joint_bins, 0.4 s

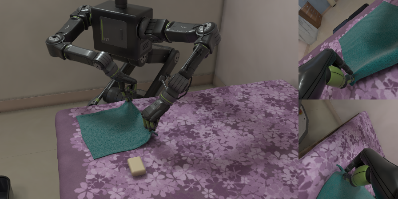R joints 81 -8 -87 79 -76 58 112, 332 242 53, 20 26 -94, -79 61 0, 0, tips 14 38 125, 16 53 126, 6 45 63, -10 43 56, -22 42 51. L joints -43 110 22 88 136 -39 -50, 484 437 56, 1 0 -100, -80 60 -1, 0, tips 15 -34 125, 17 -48 125, 6 -45 63, -10 -43 56, -22 -42 51. Torso joints 52. Camera 1399 933 861, -74 -41 -54, -49 87 1

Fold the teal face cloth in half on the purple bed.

137 128 136 129 132 136 133 0 128 128 128 128 128 128 128 128 128 128 128 128 128 128 128 144 127 127 129 121 114 139 0 128 128 128 128 128 128 128 128 128 128 128 128 128 128 128 106
